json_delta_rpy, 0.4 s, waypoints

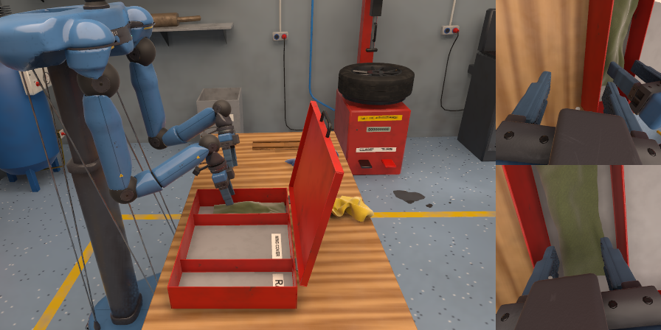R 416 -73 84, 26 0 -97, 0 -100 0, 57. L 418 69 150, 15 -40 -91, -13 -92 38, 70. Base. Camera 547 -1281 834, -4 89 -45, 100 3 -4

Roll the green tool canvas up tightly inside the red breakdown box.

{"right": {"position": {"x": -59.9, "y": -10.5, "z": 1.0}, "rotation": {"roll": 0.2, "pitch": -15.0, "yaw": -0.1}, "grip": 0.64}, "left": {"position": {"x": 2.1, "y": 1.0, "z": 0.7}, "rotation": {"roll": 0.1, "pitch": -0.2, "yaw": 0.2}}}
